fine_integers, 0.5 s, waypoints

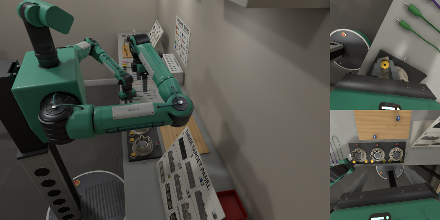R 424 31 367, 0 0 -100, 0 -100 0, 110. L 393 325 21, 0 0 -100, 98 19 0, 22. Base. Camera 215 -825 900, 29 73 -62, 94 -34 3
42351,3129,36720,31391,2,-41,11000,39338,32478,2059,-20015,-24200,-38,2208,0,0,0

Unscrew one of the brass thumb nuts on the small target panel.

42294,3074,36756,31407,0,-15,11000,39180,32370,2065,-20102,-24128,-12,9,2,-4,-1
